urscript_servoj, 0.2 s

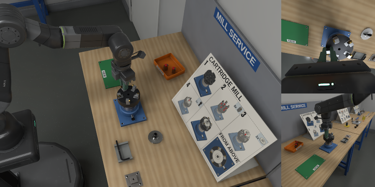R joints -4 37 69 0 74 -12, 614 -31 143, -1 -1 -100, 28 -96 0, 12. Torso joints 424. Camera 462 -712 1025, 19 56 -80, 95 -32 0
servoj([-0.0637, 0.6477, 1.2123, -0.0057, 1.2869, -0.2146])
rq_move(227)
set_torso([0.424])

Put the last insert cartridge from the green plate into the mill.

servoj([-0.0624, 0.6480, 1.2136, -0.0049, 1.2860, -0.2161])
rq_move(192)
